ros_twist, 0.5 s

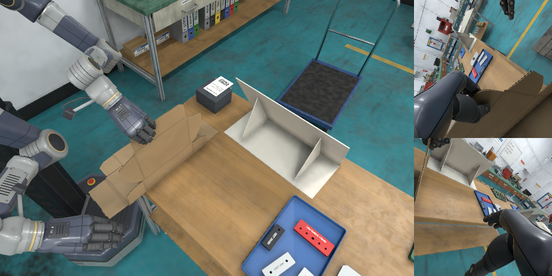R 391 -386 1044, 25 7 -97, 93 24 26, 96, tips 15 -12 123, 22 106 124, 4 107 125, -13 107 122, -28 104 102. L 466 -119 1092, 30 17 -94, -64 77 -7, 0, tips 15 -40 124, 19 -52 126, 3 -51 125, -12 -50 121, -28 -48 109. Base. Camera 667 -589 1708, -2 61 -79, 100 3 0

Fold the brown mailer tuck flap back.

right_twist: {linear: {x: 0.000, y: 0.000, z: 0.000}, angular: {x: 0.00, y: 0.00, z: 0.00}}
right_gripper: {position: 0.096}
right_thumb: {thumb_x: 0.000, thumb_y: 0.000, thumb_z: 0.000}
right_index: {index_x: 0.000, index_y: 0.000, index_z: 0.000}
right_middle: {middle_x: 0.000, middle_y: 0.000, middle_z: 0.000}
right_ring: {ring_x: 0.000, ring_y: 0.000, ring_z: 0.000}
right_little: {little_x: 0.000, little_y: 0.000, little_z: 0.000}
left_twist: {linear: {x: 0.039, y: 0.021, z: 0.000}, angular: {x: 0.00, y: 0.00, z: 0.42}}
left_gripper: {position: 0.000}
left_thumb: {thumb_x: 0.000, thumb_y: 0.000, thumb_z: 0.000}
left_index: {index_x: 0.000, index_y: 0.000, index_z: 0.000}
left_middle: {middle_x: 0.000, middle_y: 0.000, middle_z: 0.000}
left_ring: {ring_x: 0.000, ring_y: 0.000, ring_z: 0.000}
left_little: {little_x: 0.000, little_y: 0.000, little_z: 0.000}
cmd_vel: {linear: {x: 0.000, y: 0.000}, angular: {z: 0.000}}
